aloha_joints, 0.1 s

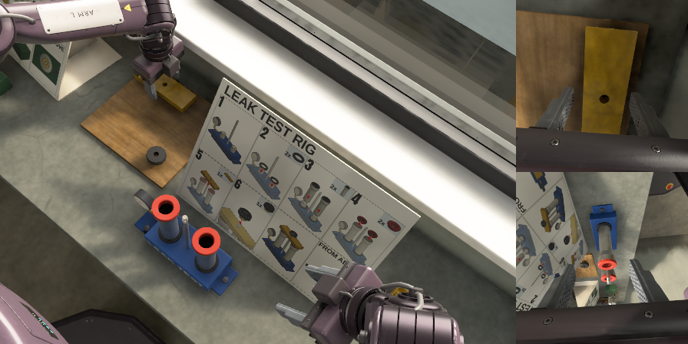R joints -5 105 21 114 -74 50 41, 399 -281 267, 1 59 -81, -100 2 0, 64. L joints 99 19 -128 49 -65 28 35, 653 249 43, 4 0 -100, 100 1 4, 66. Torso joints 693. Base. Camera 196 -275 970, 40 21 -89, 61 -79 10
[1.725, 0.325, -2.241, 0.851, -1.131, 0.487, 0.614, 0.60, -0.096, 1.832, 0.375, 1.982, -1.288, 0.875, 0.722, 0.58, 0.693, 0.000, 0.000, 0.000]

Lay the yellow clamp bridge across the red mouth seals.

[1.705, 0.320, -2.240, 0.840, -1.117, 0.479, 0.617, 0.60, -0.097, 1.832, 0.374, 1.982, -1.288, 0.875, 0.721, 0.58, 0.693, 0.000, 0.000, 0.000]
